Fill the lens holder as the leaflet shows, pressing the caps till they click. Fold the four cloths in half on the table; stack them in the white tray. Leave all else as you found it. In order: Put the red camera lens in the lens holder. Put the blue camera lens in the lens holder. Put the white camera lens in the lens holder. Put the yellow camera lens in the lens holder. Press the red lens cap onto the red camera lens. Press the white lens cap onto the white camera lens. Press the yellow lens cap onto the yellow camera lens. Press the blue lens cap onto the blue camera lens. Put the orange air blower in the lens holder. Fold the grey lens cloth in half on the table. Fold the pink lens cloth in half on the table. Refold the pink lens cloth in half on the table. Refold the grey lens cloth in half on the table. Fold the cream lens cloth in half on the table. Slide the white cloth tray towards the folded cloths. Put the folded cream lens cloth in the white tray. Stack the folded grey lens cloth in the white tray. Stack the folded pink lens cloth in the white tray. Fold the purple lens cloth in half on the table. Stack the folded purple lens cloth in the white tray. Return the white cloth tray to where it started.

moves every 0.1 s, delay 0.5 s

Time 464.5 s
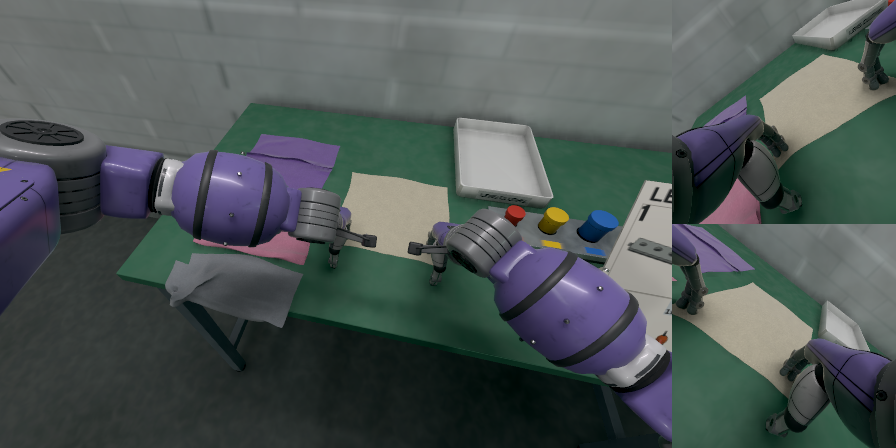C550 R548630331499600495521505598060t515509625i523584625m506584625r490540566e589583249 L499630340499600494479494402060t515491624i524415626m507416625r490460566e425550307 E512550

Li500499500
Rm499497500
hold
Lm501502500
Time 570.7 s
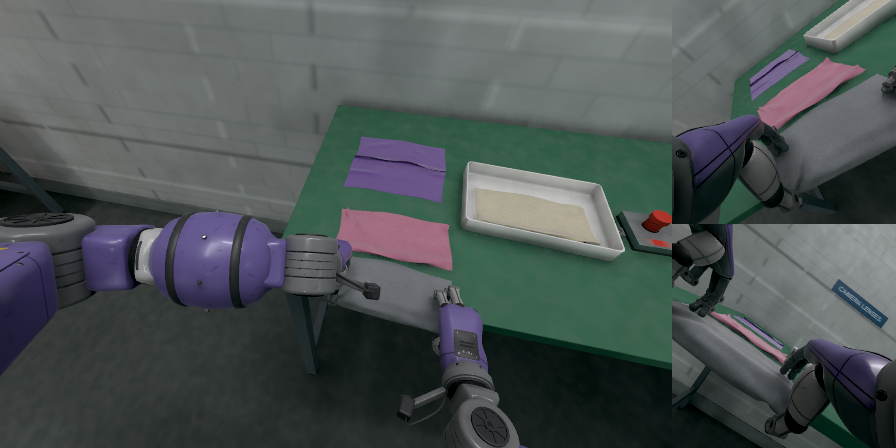C550 R546635306511584553518445582065t515507624i524587625m507587625r490540566e587593206 L498630321498600493478493403060t515491625i524415626m506415625r490460566e417569295 E512550

hold
hold
hold
L500502497506500499500t500502499i500497500m500498500
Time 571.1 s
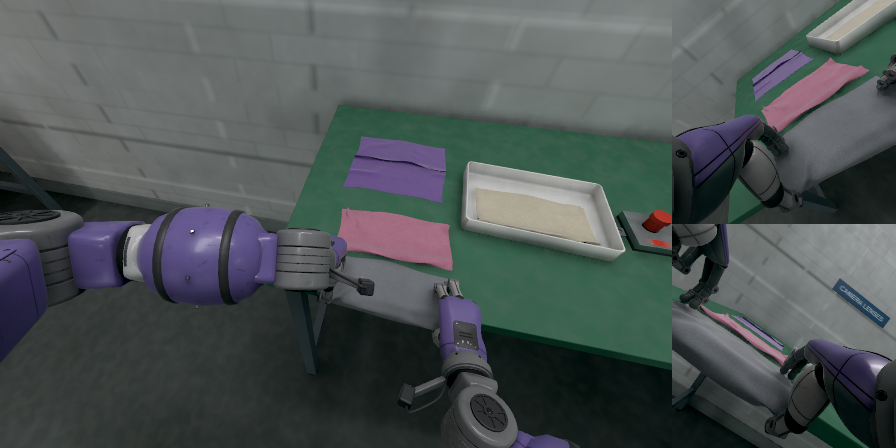C550 R547635310511584553518445582065t515507624i524587625m507587625r490540566e587593209 L496626321498600493479493403060t515491625i524416626m506415626r490460566e416567295 E512550

L499504493512500497500e496506493
L498505490514500497500t500502500
L498505491513500497500
L498507491513500497500
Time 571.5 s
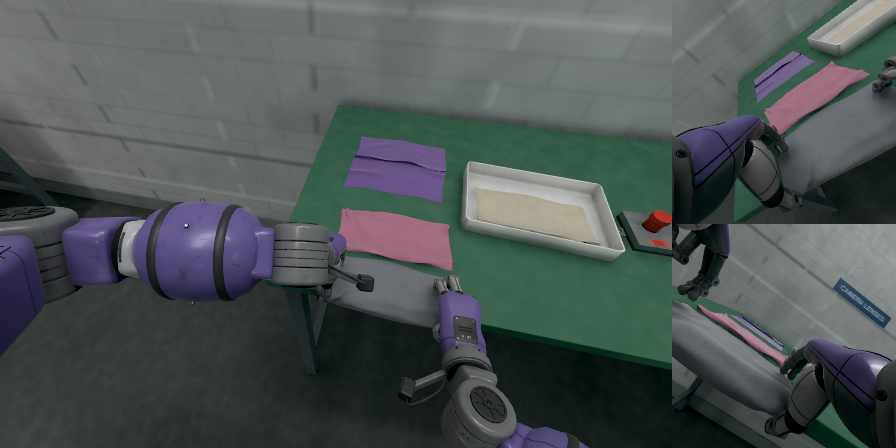C550 R547635311511584553518445582065t515507624i524587625m507587625r490540566e587593209 L496624321498600493479493403060t515491625i524416625m506416625r490460566e416567295 E512550

L499507492514500497500
L499510494515500497500
L499513495515500497500
L500514496516500497500e503514489
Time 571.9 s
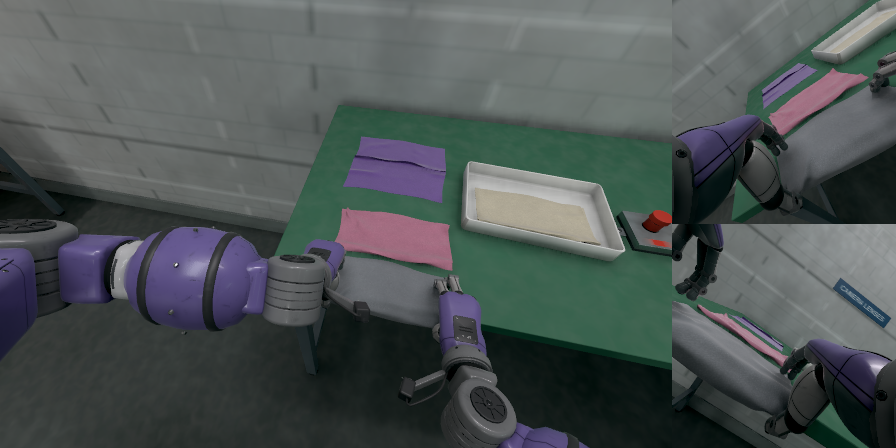C550 R547635311511584553518445582065t515507624i524587625m507587625r490540566e587593209 L496626318502599511479512403065t515493624i524413625m506414625r490460566e414570292 E512550

L501514496515500497500
L502509501509500497500
L501503508
L501501511501500500500
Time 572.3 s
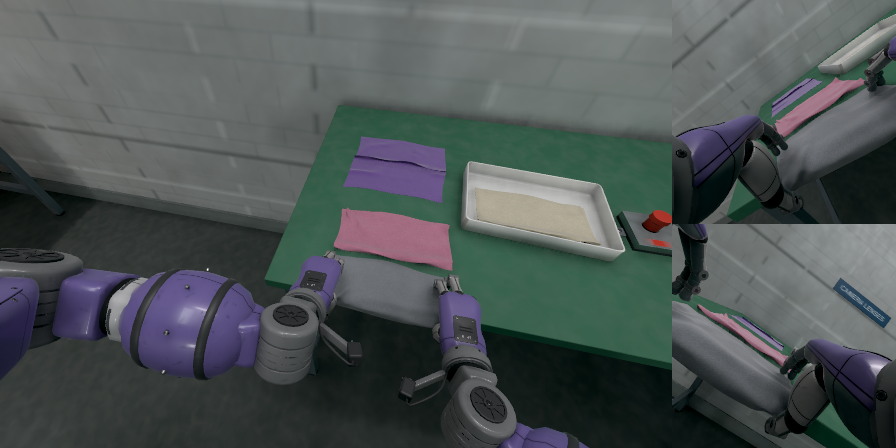C550 R547635311511584553518445582065t515507624i524587625m507587625r490540566e587593209 L495630316507594532480533408065t515493625i524413625m506414625r490460566e413576286 E512550

L501501511
L502500511
R500499500 L502499510
R500496500497500501500 L501497507498500500500
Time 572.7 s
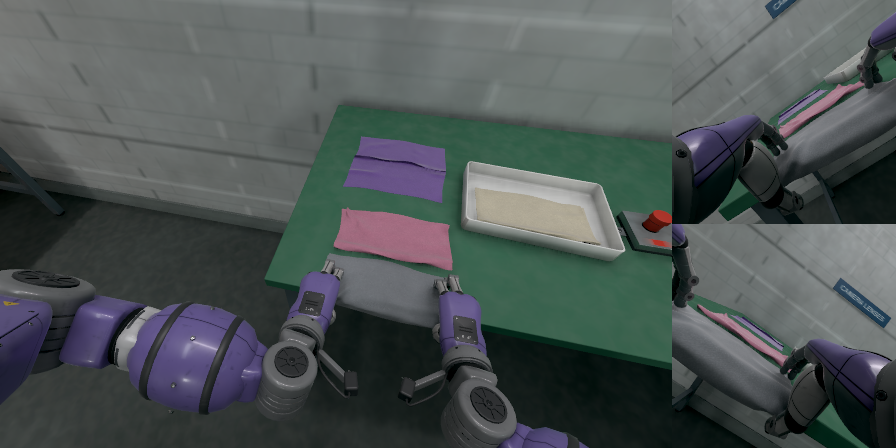C550 R547635311511584553518445582065t515507624i524587625m507587625r490540566e587593209 L496634318510589545481547413065t515493625i524413625m506414625r490460566e415580283 E512550

R500493500494500501500 L500494503497500500500
R500491500493500501500 L500493501497500501500
R500491499493500501500 L501494501497500501500
R501492500494500501500 L501493501497500501500e500493506
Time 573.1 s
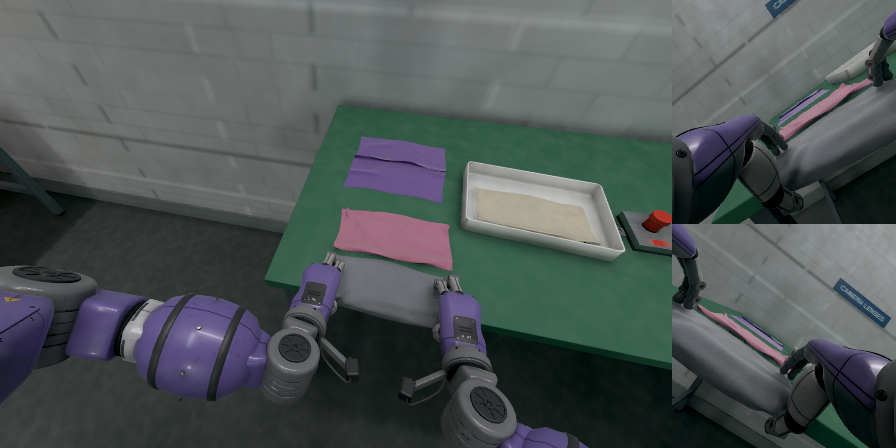C550 R547635311511584553518445582065t515507624i524587625m507587625r490540566e587593209 L496634322510588546481547414065t515493625i524413625m506414625r490460566e415579284 E512550

R501492501495500501500 L500493501497500501500e500493507
R500492501495500501500 L500494501496500501500
R500493501495500501500 L501495501496500500500
R501492502496500501500 L501493501497500500500
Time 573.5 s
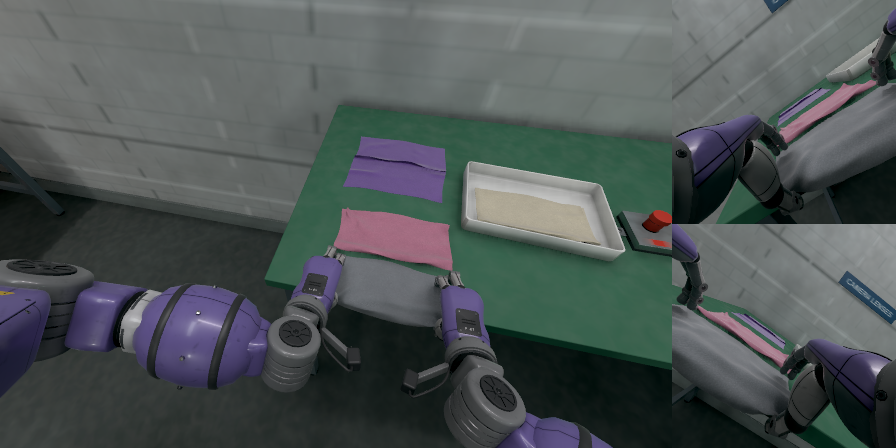C550 R547632310510589545519454587065t515507624i524587625m507587625r490540566e590592212 L497631323509590542481543412065t515493625i524413625m506414625r490460566e415577286 E512550

R501493501496500501500 L500494501497500501500
L500496501
hold
hold
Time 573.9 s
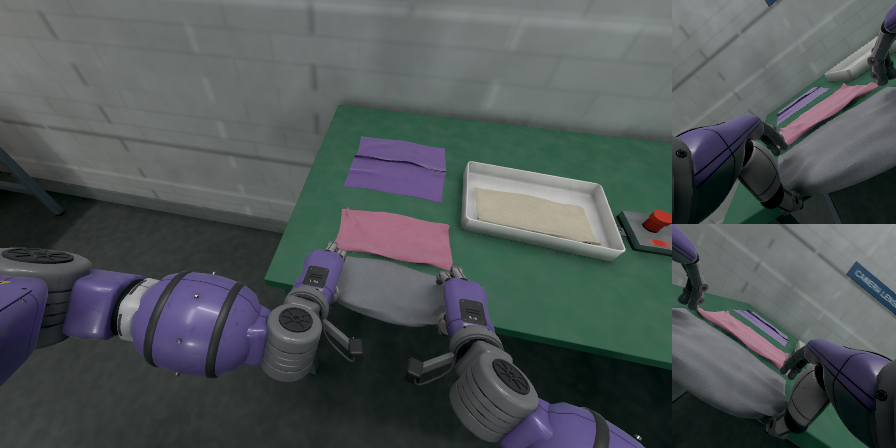C550 R547628310508592539519461590065t515507624i524587625m507587625r490540566e591591215 L497629323508592537481538410065t515493625i524413625m506414625r490460566e415575288 E512550

R500500500
Rt500504500i500497500m500497500 Lt500498500i500504500m500503500
Rt500506500i500494500m500495500 L499500498t500495500i500506500m500505500
R500500499499500500500t500506500m500495500 L499500497i500506500
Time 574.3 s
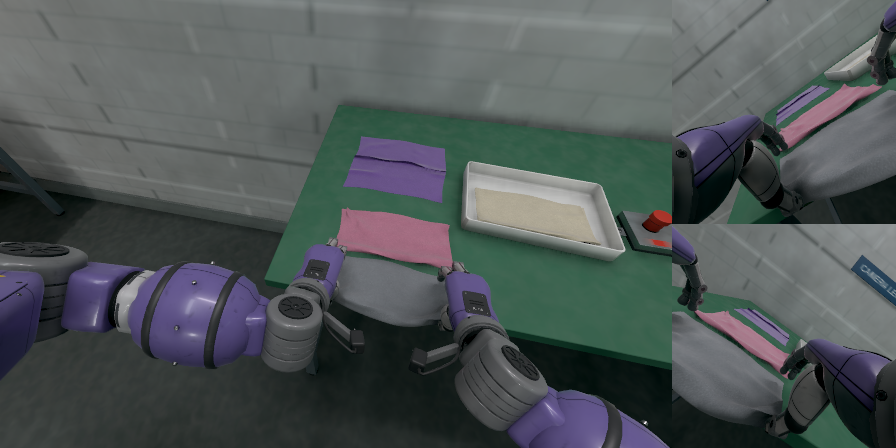C550 R548626311508593535520464591065t515507624i524587625m507587625r490540566e592590216 L497627323507593535480535409065t515493625i524413625m506414625r490460566e414574289 E512550

R499501498497500500500t500505500i500495500m500495500 L499500497498500500500t500496500i500506500m500505500
R499501497496500501500t500504500i500495500m500495500 L500501497496500501500t500496500i500505500m500505500
R499501498495500501500t500504500i500495500m500495500 L500502498495500501500t500496500i500505500
R499501498494500501500t500504500i500495500m500495500 L500502497494500501500t500496500i500505500m500505500
R499502498494500502500t500504500i500495500m500495500 L499501497494500501500t500496500i500504500m500505500
R499502497495500501500t500504500i500495500m500495500 L499501497494500501500t500496500i500504500
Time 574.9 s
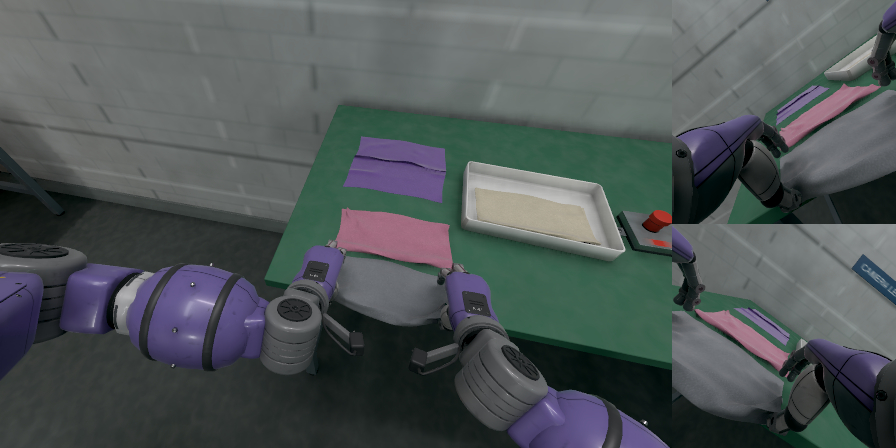C550 R548627310508594533520466592053t515513624i524581625m506581625r490540566e592590216 L497627322507594534480534408054t515489625i524419625m506419625r490460566e414574289 E512550

R500502497495500501500t500504500i500495500m500495500 L499502498495500501500t500496500i500504500m500504500
R499502498494500501500t500504500i500496500m500495500 L499502497495500502500t500495500i500504500m500504500
R500501498494500501500t500504500i500496500m500495500 L500502497494500502500t500495500i500504500m500504500
R500501498495500501500t500504500i500496500m500495500 L501501498494500501500t500495500i500504500m500504500
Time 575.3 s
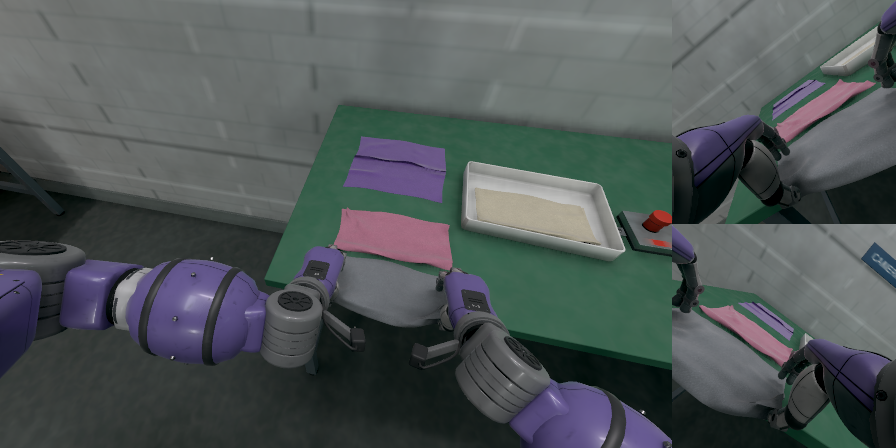C550 R547627309505596526520474594042t515518624i524575625m506575625r490540566e592590218 L496628321506596526480527406044t515484625i524426625m506425625r490460566e414573289 E512550

R500501499497500501500t500504500i500496500m500495500 L500500499t500495500i500504500m500504500
Rt500504500i500496500m500495500 Lt500495499i500504500m500504500
Rt500505500i500496500m500495500 Lt500495499i500504500m500504500
Rt500505500i500496500m500495500 Lt500495500i500504500m500504500
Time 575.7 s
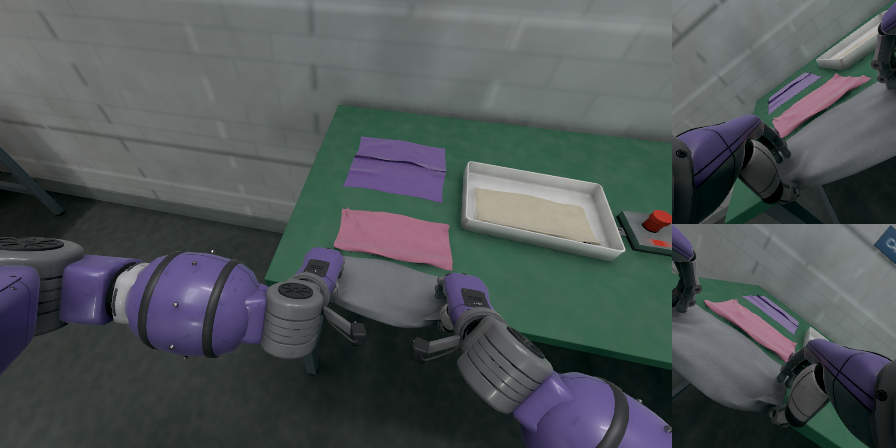C550 R547628307504598518521482596032t515522624i524569625m506569625r490540566e592590220 L496629319503598518479518404034t515479625i524430625m506430625r490460566e414572290 E512550

Rt500505500i500495500m500495500 Li500504500m500504500
Rt500505500i500495500m500495500 Li500504500m500504500
Rt500505500i500495500m500495500 Lt500496500i500504500m500504500
Rt500505500i500495500m500495500 Lt500495500i500504500m500504500
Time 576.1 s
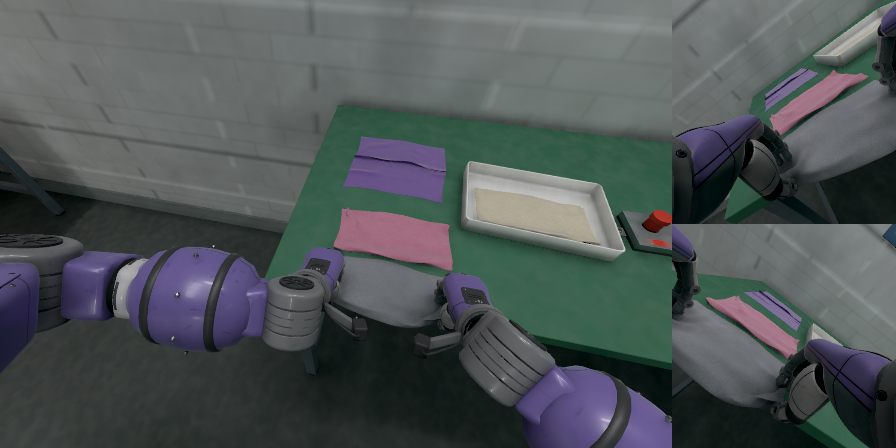C550 R547629307503599515521484597022t515527624i524564625m506563625r490540566e592590221 L496629319503599515479515403023t515473624i524435625m506435625r490460566e414572290 E512550

Rt500505500i500495500m500494500 Li500504500m500504500
Rt500505500i500495500m500494500 Lt499495500i500504500m500504500
Rt500505500i500495500m500494500 Lt499495500i500505500m500505500
Rt500505500i500495500m500495500 Lt500495500i500505500m500505500
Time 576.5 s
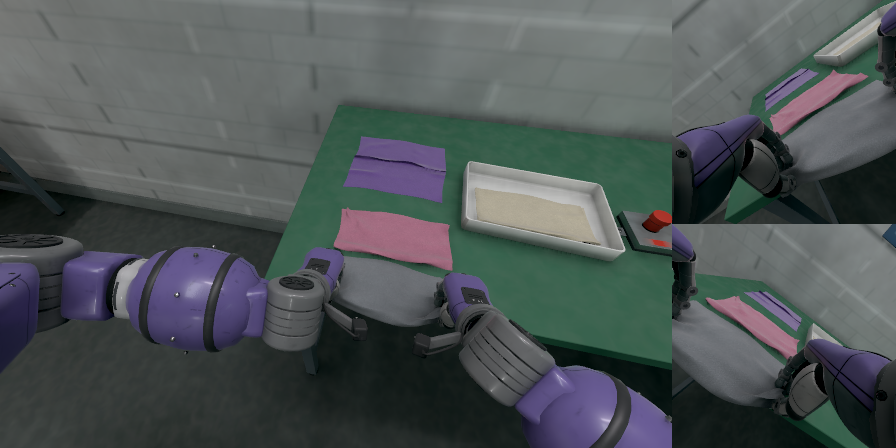C550 R547629307503599515521484597010t515533625i524559625m506557626r490540566e592590221 L496629319503599515479515403015t515469624i524440625m506440625r490460566e414572290 E512550

Rt500506500i499494499m500496499 Lt500495500i500505500m500505500
Rt500508499i499494498 Lt500495500i500505500m500505500
Rt500512496i498493498m499493497 Lt500494500i500506499m500505500
Rt503530487i495486494m497485491r500500498 Lt500493499m500505499
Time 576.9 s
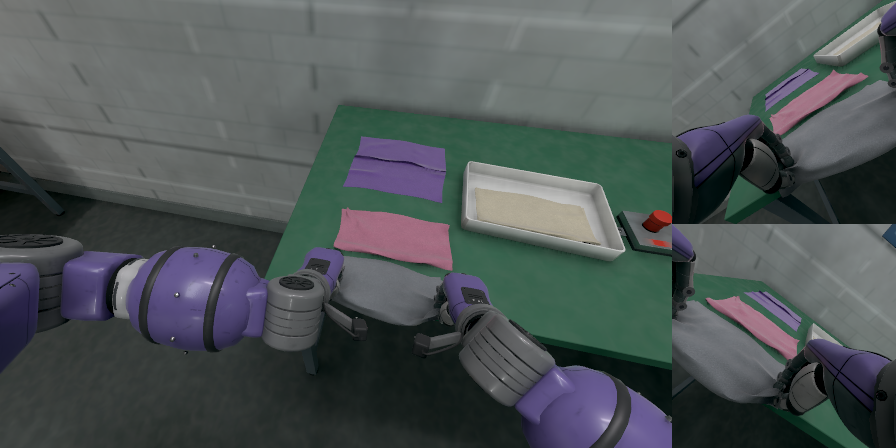C550 R547629307503599515521484596000t515538625i524553626m507550626r490540566e592590221 L496629319503599515479515403004t515463625i524445625m506445625r490460566e414572290 E512550

Rt506544474i492479489m496478485r500500497 Lt500494499i499503499m500502499
Rt507547471i492476488m496477484 Lt502477491i496510496m499511494r500500499
Ri493475487r500500497 Lt505461481i493518492m497519489r500500497
Ri492476487r500500497 Lt507451470i491523488m496524484
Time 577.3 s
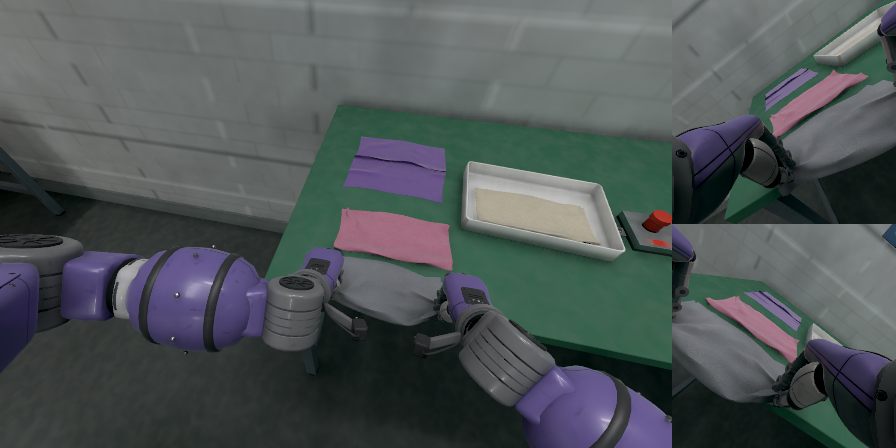C550 R547629307503599515521484596000t515538626i525551626m507550627r490540566e592590221 L496629319503599515479515403000t515461626i525449626m506449626r490460566e414572290 E512550

Rt508538475m499494496 Lr500500497
Rr500500497 Lr500500497
Ri491474487
Rm499493495r500501497 Lr500500497
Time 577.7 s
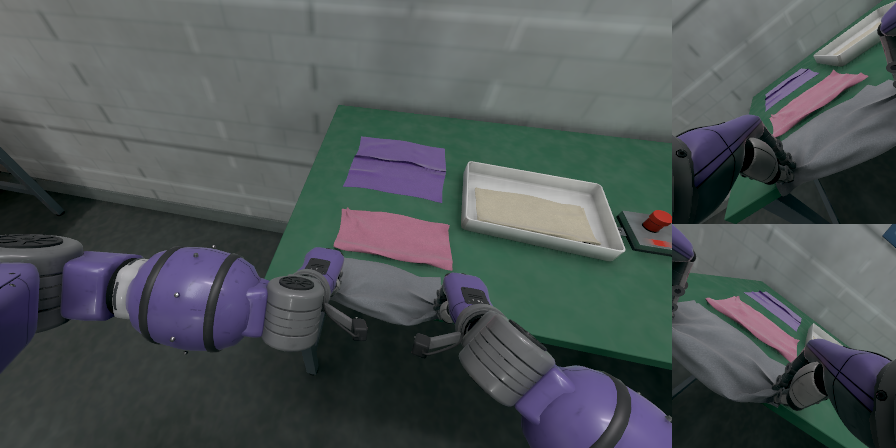C550 R547629307503599515521484597000t514547623i525552626m504534617r490540563e592590221 L496629319503599515479516403000t514460626i524452625m508449626r490460565e414572290 E512550

R500499500 L500499500r500499497
R500491501501500500500r500501498 L500492501501500500500
R501482502502500500500r500501498e505495506 L500482503502500500500r500499498e498492505
R501478504502500499500 L500477503502500500500r500499498e498489507
R500476505502500499500r500501499 L500476504502500499500
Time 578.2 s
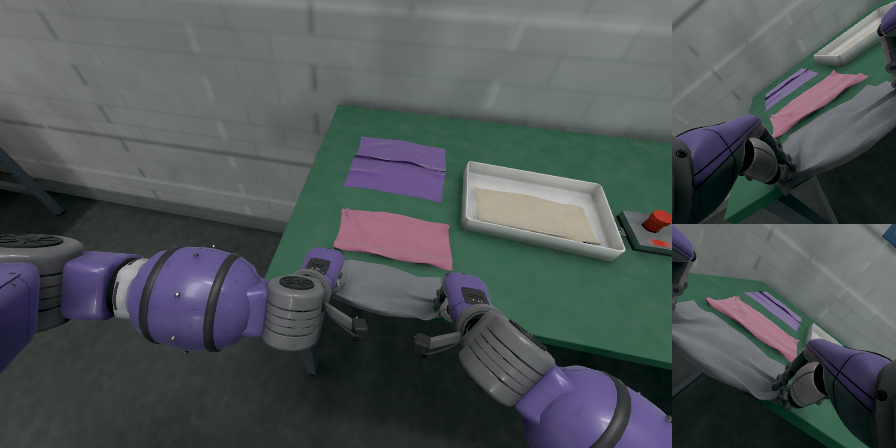C550 R547629307503599515521484597000t514548622i525553626m504534618r490541559e592590221 L496629319503599515479515403000t513459625i524454624m507450626r490460561e414572290 E512550

R500475505502500500500 L501476504502500499500r500499499
R501475505502500500500 L501476505502500500500r500499499
R502475508502500499500 L503475508502500500500
R503473513502500499500 L504474511503500500500
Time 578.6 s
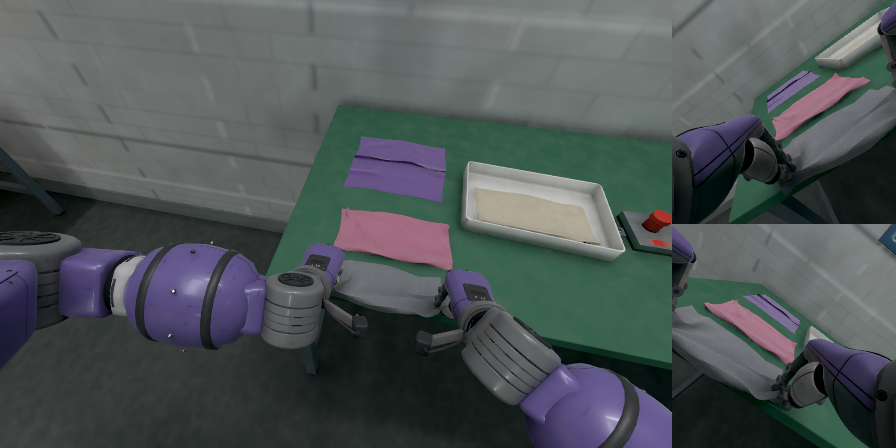C550 R547622308504598518521482596000t514548622i526552626m505534618r490542556e594588223 L496622320503598517479518404000t512459625i523454624m507450626r490459557e414569292 E512550

R504472515502500499500 L504473514e503487510
R504473516502500500500 L503473514502500499500e502485510
R504473516503500500500 L503473514503500499500
R503475515 L502475513
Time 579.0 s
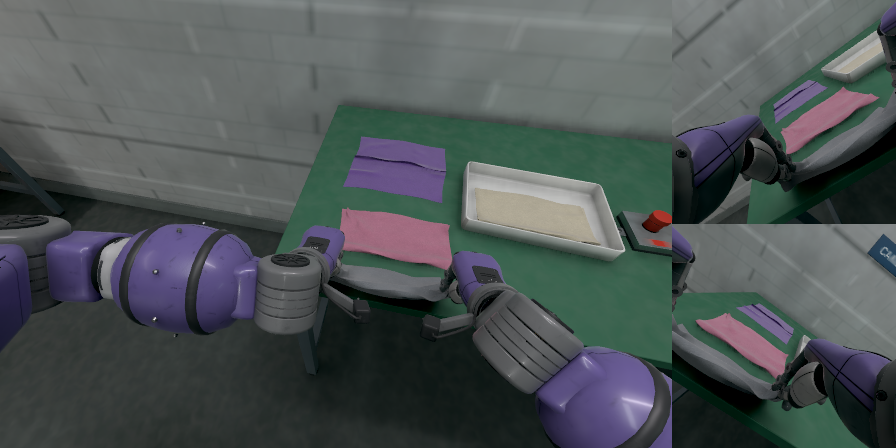C550 R547613310504598520521479596000t514548622i526552626m505534618r490543556e594587227 L497613322504598520479520404000t512459625i523454624m507450626r490457556e414566294 E512550

R504476515502500499500 L503475516502500500500
R505479517e501491519 L503478518
R505481519501500500500 L504480519501500500500
R504482519 L504481518
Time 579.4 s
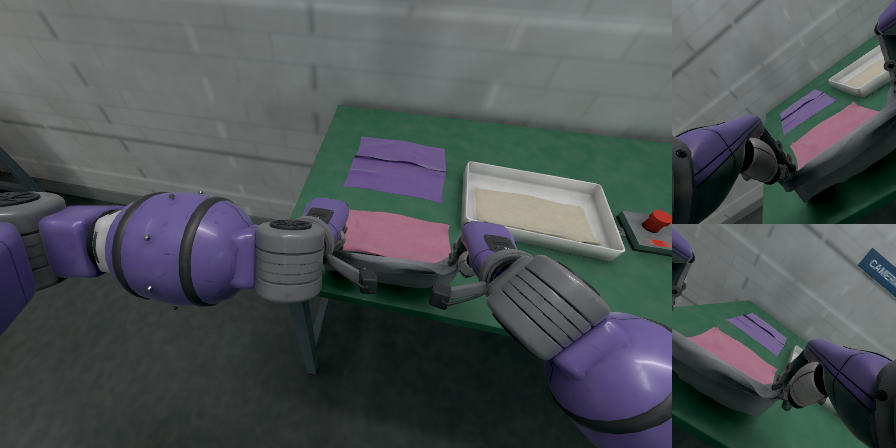C550 R549601317505597523520476595000t514548622i526552626m505534618r490543556e594585235 L498602328505597523480524405000t512459625i523455624m507450626r490457556e415561298 E512550

R503482519501500500500 L504482518
R502482518 L504483517501500499500e504488507
R502487512 L503488511
hold
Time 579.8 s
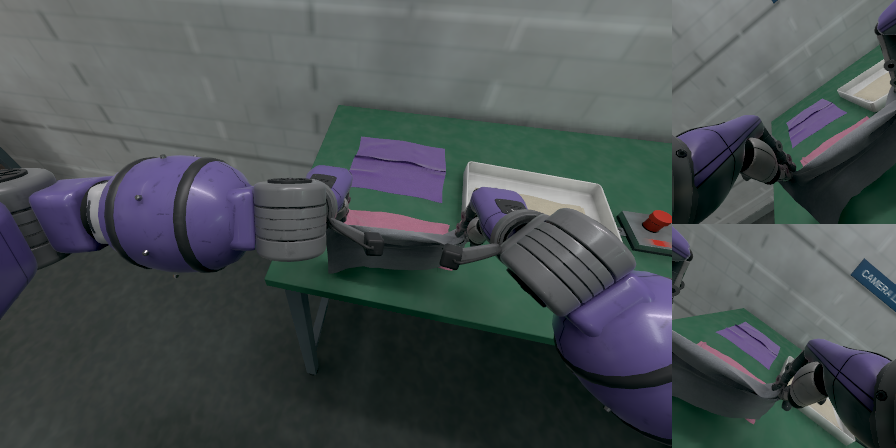C550 R551591324506596526520474594000t514548622i526552626m505534618r490543556e594582243 L499592335505597526480526406000t512459625i523455624m507450626r490457556e416556301 E512550

R500499500501500500500 L500499500
hold
hold
hold
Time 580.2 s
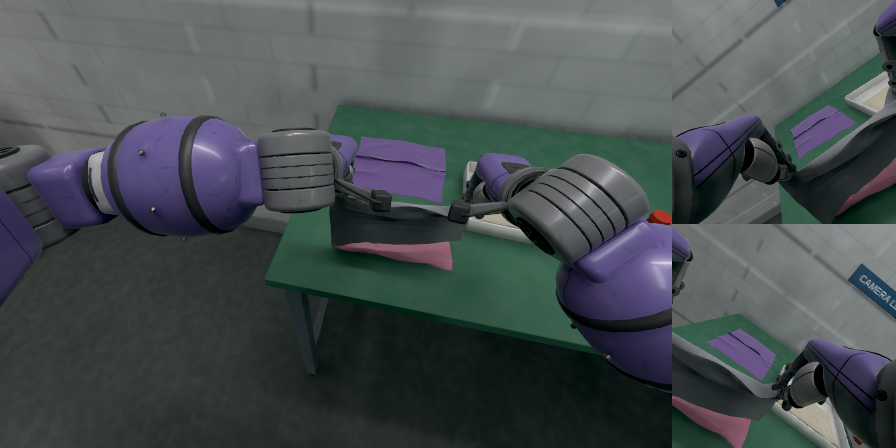C550 R552583332506596527520473594000t514548622i526552626m505534618r490543556e593579250 L501584342506596527480527406000t512459625i523455624m507450626r490457556e418552303 E512550

hold
hold
hold
hold
